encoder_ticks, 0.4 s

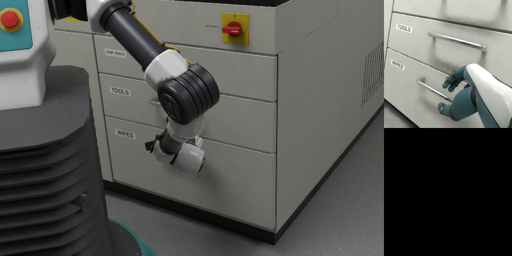R joints -27 31 107 60 32 -6, 319 -379 350, 67 14 -73, 71 -41 57, 30, tips 15 24 124, 24 69 126, 6 69 125, -10 40 66, -21 39 60. Torso joints 19. Camera -1017 -198 1030, 90 -15 -41, -19 -98 -6
1740,2406,3262,2730,2414,1985,30,15,24,124,24,69,126,6,69,125,-10,40,66,-21,39,60,19

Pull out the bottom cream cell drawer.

1784,2398,3208,2686,2402,2033,29,15,25,124,24,69,125,6,69,125,-10,41,66,-21,39,60,19
